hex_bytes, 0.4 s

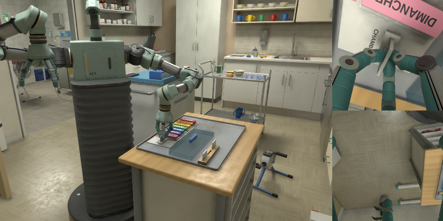R -489 192 967, 0 100 0, 93 0 37, 142, tips 0 -82 147, 71 41 147, -71 41 147. L -16 537 1193, -6 100 3, 92 4 39, 2, tips 0 8 146, 9 -7 146, -7 -1 143. Base. Camera 584, 0 31 95, 100 0 0

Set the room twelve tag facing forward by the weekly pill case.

800800800800800800000800800800800800800800800800800800800800800800E1380089E80587F7C17FD7787A9812800800800
